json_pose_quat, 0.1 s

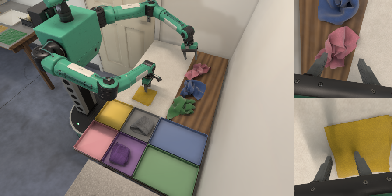R 540 84 34, -1 -4 -100, 0 -100 4, 50. L 757 394 160, 31 0 -95, -95 0 -31, 70. Base. Camera 894 -695 1013, -26 56 -79, 91 42 0
{"right": {"position": [0.540, 0.084, 0.034], "rotation": [0.019, 1.000, 0.000, -0.006], "gripper": 0.050}, "left": {"position": [0.757, 0.394, 0.160], "rotation": [0.109, -0.699, 0.698, -0.110], "gripper": 0.070}, "base": [0.000, 0.000, 0.000]}

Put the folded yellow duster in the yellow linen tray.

{"right": {"position": [0.540, 0.092, 0.020], "rotation": [0.027, 1.000, 0.000, -0.002]}, "left": {"rotation": [0.110, -0.699, 0.698, -0.110]}}
